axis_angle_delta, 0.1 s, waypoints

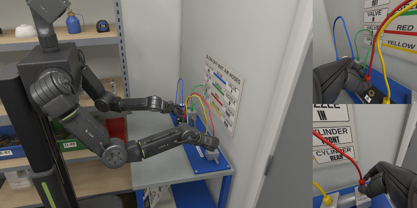R 686 -198 107, 41 54 -74, 80 -60 0, 3, tips 13 29 104, 14 50 105, 5 38 52, -9 36 47, -18 35 43. L 623 37 110, 58 -35 -74, -55 -83 -3, 2, tips 13 -30 104, 13 -51 105, 6 -38 53, -9 -36 47, -18 -35 43. Base. Camera 276 -891 767, 18 85 -50, 97 -22 -3

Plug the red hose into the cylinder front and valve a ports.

right position: 0.8 0.1 -0.5; rotation: 0.51 -0.73 -0.45 1.9; gripper: 0.0; thumb: 0.2 2.1 -0.9; index: 0.3 -2.1 -0.9; middle: 0.0 0.0 0.0; ring: 0.0 -0.1 0.1; little: 0.1 -0.2 0.2
left position: 0.7 -1.6 -0.5; rotation: -0.77 -0.41 0.50 3.5; gripper: 0.0; thumb: 0.2 -2.1 -0.9; index: 0.4 1.9 -0.9; middle: 0.0 0.0 0.0; ring: 0.0 0.0 0.0; little: 0.0 0.0 0.0
base: 0.1 0.0 0.0
